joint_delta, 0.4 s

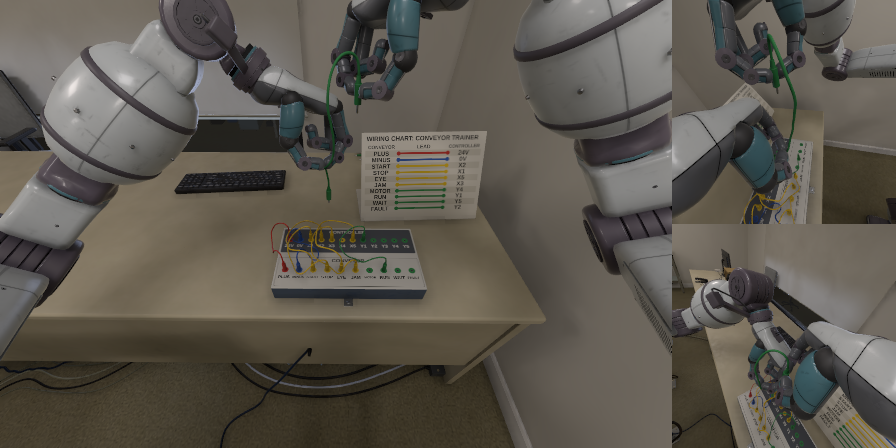R joints 99 33 -32 116 85 -96 38, 612 -32 504, -19 29 -94, 77 64 5, 0, tips 24 44 133, 28 70 135, 9 56 79. L joints 93 37 -42 113 96 -86 16, 603 19 389, -33 -19 -92, -50 87 0, 0, tips 24 -48 133, 28 -64 135, 9 -55 79. Torso joints 415. Base. Head 0 45. Camera 225 0 629, 71 0 -71, 0 -100 0

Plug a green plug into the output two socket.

R500500500500500500500501t502511496i502490494m500500500 L500500500500500500500511t500512500i498484500m499501514 B500500500
